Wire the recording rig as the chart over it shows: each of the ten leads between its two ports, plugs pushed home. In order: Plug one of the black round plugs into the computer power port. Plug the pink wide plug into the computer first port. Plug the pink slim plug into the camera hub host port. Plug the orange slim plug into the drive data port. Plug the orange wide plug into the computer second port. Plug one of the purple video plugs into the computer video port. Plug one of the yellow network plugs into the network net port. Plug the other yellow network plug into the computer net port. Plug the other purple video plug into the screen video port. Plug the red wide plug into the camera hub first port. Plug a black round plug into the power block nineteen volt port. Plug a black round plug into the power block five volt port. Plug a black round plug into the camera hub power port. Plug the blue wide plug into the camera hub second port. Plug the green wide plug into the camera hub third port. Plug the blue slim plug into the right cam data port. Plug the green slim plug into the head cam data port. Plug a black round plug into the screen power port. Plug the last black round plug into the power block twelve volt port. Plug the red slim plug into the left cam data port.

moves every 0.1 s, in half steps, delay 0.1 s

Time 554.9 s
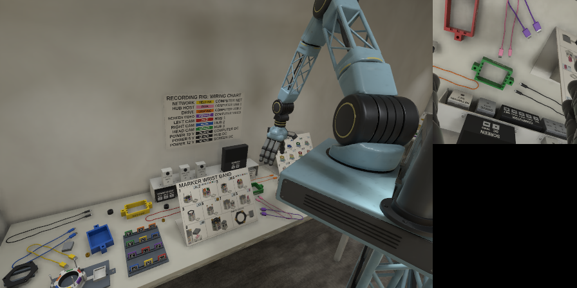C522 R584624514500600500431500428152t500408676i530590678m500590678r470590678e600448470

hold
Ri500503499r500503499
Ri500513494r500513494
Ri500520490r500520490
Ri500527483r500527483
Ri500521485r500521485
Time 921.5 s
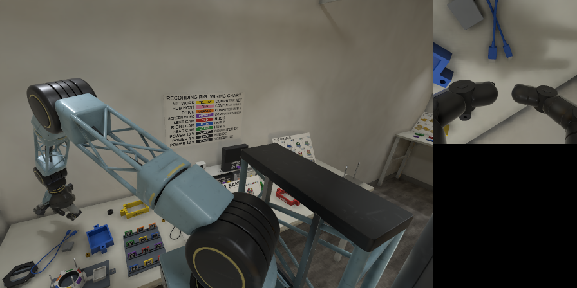C522 R329677440486597520404482522015t500480658i530624657m500518660r470625656e404530375

R501518496
R502538490500498500500
R501550488
R500544490500498500500
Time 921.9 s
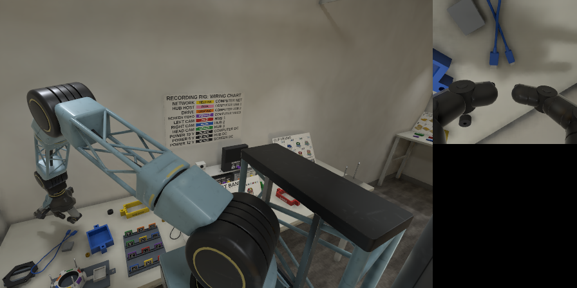C522 R329681439486597520404482521015t500480658i530624657m500518660r470625656e404532375

R502526492
hold
hold
hold
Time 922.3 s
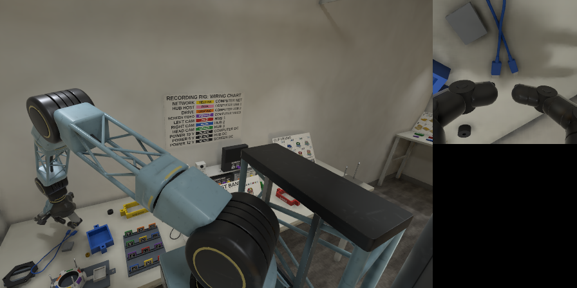C522 R329687438486597520404482521015t500480658i530624657m500518660r470625656e402536376

R501520496492480500500
R498538491485462501500
R500552498485466503500
R498554498489478502500
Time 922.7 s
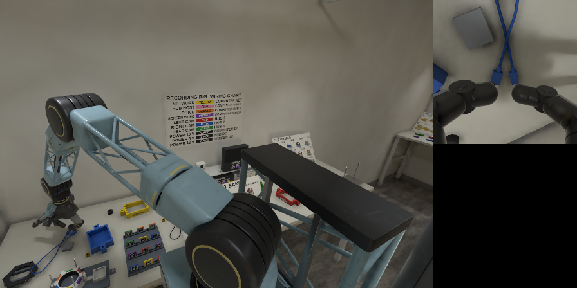C522 R328692437483598511402482505015t500480658i530625657m500518660r470625656e406539383

R499552494
R498542498
R500532500500500502500
R502524498
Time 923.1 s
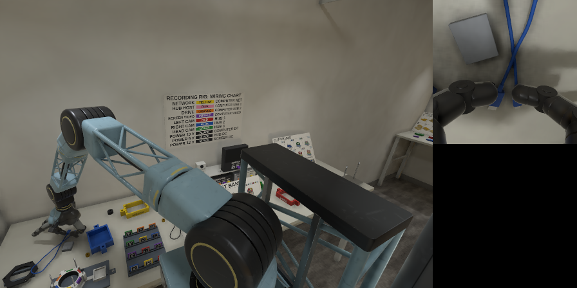C522 R328702436482598507402482499015t500480658i530625657m500518660r470625656e407549390

R502518498
R500514498t500502500m500498500
R500508500t500505500m500495500
Rm500495500
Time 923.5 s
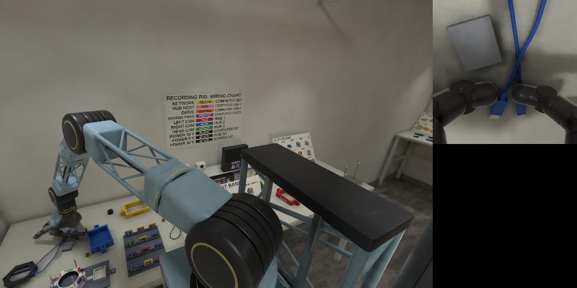C522 R328706436482598506402482499012t500481657i530625657m500517660r470625656e407552391

Rm500495500
Rt500503501m500495500
Rt500503501m500495500
Rt500503501m500495500
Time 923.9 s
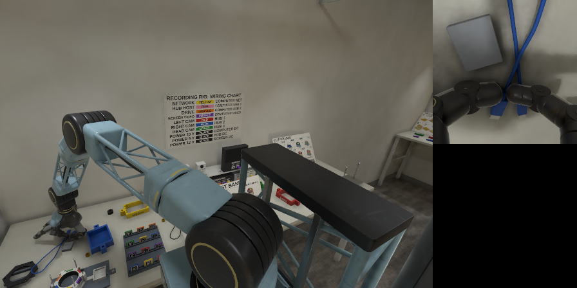C522 R328706436482598506402482499002t500486657i530625657m500511660r470625656e407552391

Rt500504501m500495500
Rt500499501m500494500
R498502500t500500499i500499501m500497498r500499501
R498502500t500503498i500496504m500493495r500497503
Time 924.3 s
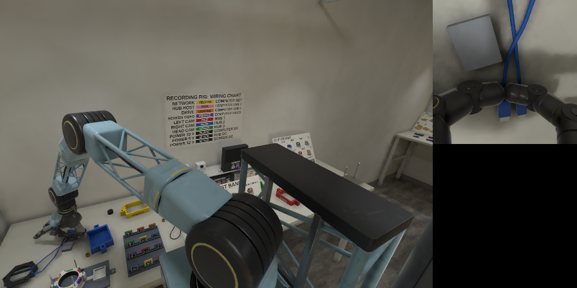C522 R328706436482598506402482499000t500488658i530625657m500508662r470625656e407552391

Ri500493506r500494505
R500498498i500492506r500492506
R500492498i500492506m500494497r500492506
R500482500i500492506r500492506
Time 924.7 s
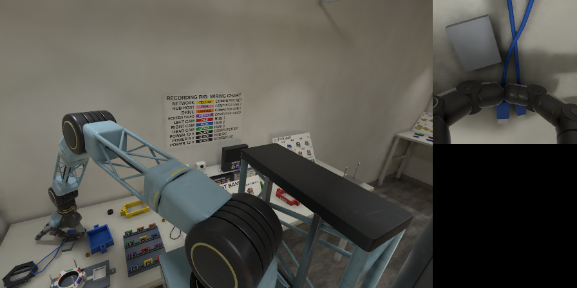C522 R328706436482598506402482499000t500487658i530617663m500507661r470618662e407552391

R502472500t500503499i500492505m500495497
R502464500i500493505m500496498r500495504
R500462500i500497502r500496503
R498464502t500502499i500501500r500498502
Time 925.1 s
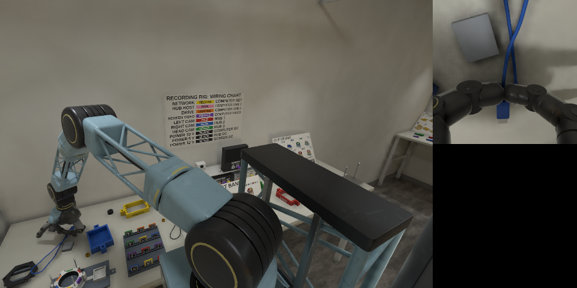C522 R328699436482598507402482499000t500487658i530608669m500507661r470611668e408547390

R500478500
R500492500
Ri500500499r500500499
hold
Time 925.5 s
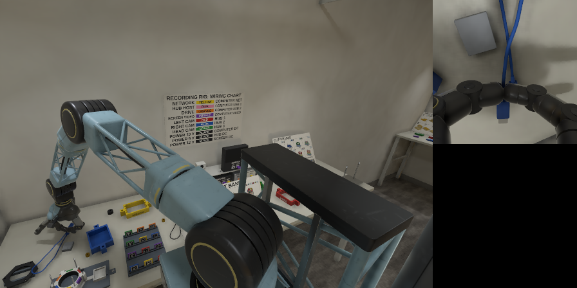C522 R328696436482598506402482499000t500487658i530610669m500507661r470609669e409544390

hold
hold
R500458498500504500500t500503498i500499501m500494496r500499501
R500416498500512500500t500504498i500496503m500493496r500496503
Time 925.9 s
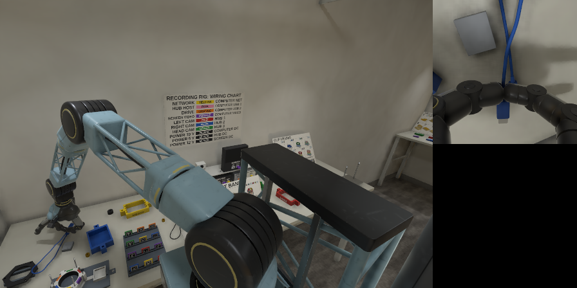C522 R328695436482598506402482500000t500487658i530609668m500507661r470609668e409544390

R500388498502524498500i500494504r500494504
R500384498501536496500t500505498i500492505m500491495r500492505
R495378497501550494500t500506497i500492505m500490494r500492505
R494370499501562494500t500507496i500493504m500489493r500493504
